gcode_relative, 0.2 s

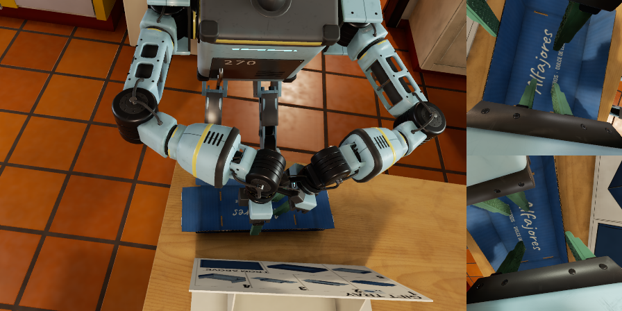R 549 -39 51, -2 0 -100, 100 0 -2, 80. L 506 33 17, 0 -43 -90, -100 0 -1, 30. Base. Camera 982 -192 942, -56 11 -82, 6 99 9

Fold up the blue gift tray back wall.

T1 G91 G1 X-10.3 Y-0.6 Z-1.9 A0.0 B0.0 C0.0 S80.0
T2 G91 G1 X0.0 Y0.0 Z0.0 A0.0 B0.0 C0.0 S30.2
